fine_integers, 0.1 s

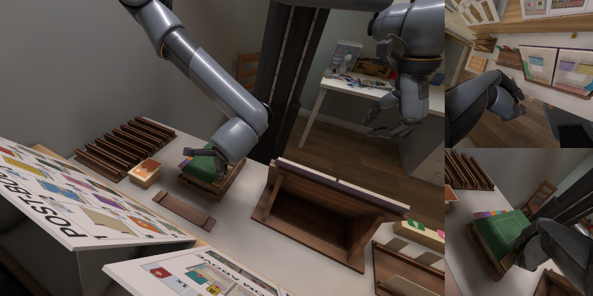R 268 -270 83, 0 0 -100, -99 16 0, 14, tips 17 30 123, 25 59 124, 6 63 124, -13 41 58. L 307 86 271, -44 -8 -90, -83 -34 44, 10, tips 17 -33 124, 25 -60 124, 6 -61 125, -14 -61 121. Base. Camera 677 -337 513, -76 12 -64, 9 99 8
26847,-26952,8258,20308,-23940,-15,1408,1686,3042,12326,2462,5921,12399,560,6278,12411,-1338,4122,5784,30674,8575,27114,22943,-15673,-4571,1033,1660,-3334,12377,2466,-5976,12440,560,-6057,12476,-1382,-6096,12122,0,0,0

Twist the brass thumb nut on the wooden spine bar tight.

26723,-26920,8236,14879,-27681,-66,0,1849,3856,12132,2461,5568,12299,560,5884,12232,-1327,4130,5733,30660,8576,27120,22954,-15660,-4567,1056,1634,-3337,12359,2433,-5996,12444,560,-5978,12409,-1336,-6094,12124,18,-7,2
